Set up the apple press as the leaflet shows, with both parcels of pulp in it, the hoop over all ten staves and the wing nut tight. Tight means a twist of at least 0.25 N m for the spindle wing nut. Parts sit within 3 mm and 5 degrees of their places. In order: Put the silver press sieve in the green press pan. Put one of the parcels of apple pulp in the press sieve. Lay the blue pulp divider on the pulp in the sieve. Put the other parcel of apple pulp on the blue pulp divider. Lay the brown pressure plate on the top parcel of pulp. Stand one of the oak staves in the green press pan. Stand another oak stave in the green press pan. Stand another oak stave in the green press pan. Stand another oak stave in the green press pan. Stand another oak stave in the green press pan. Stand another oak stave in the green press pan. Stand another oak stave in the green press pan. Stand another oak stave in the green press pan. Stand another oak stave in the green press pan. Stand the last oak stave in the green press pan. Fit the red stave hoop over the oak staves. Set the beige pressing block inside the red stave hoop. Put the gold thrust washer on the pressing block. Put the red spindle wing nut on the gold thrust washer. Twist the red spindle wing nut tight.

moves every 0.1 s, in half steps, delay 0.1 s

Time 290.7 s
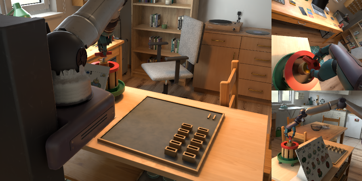C524 R459601592502600500461501592026t515525624i524567625m506565625r490542556l478541551e483519484

R502512496
R502512496
R502510496
hold
hold
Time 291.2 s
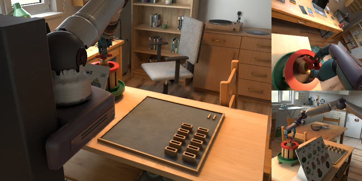C524 R459604592503600500462501592025t515526624i524567625m506565625r490542556l478541551e483521485

hold
R502498496500516500500
R502498496500532500500
R500500496500546500500
R500500496500550500500
R502500496500552500500
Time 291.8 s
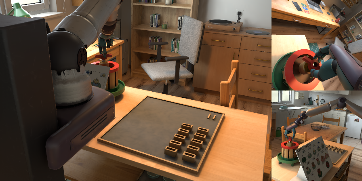C524 R459604592503600500471501596025t515526624i524567625m506565625r490542556l478541551e478517485

R502500496500552500500
R502498496500550500500
R502498496500550500500
R502498496501550498500
R502498496501552498500t503513497r500501500l500501500
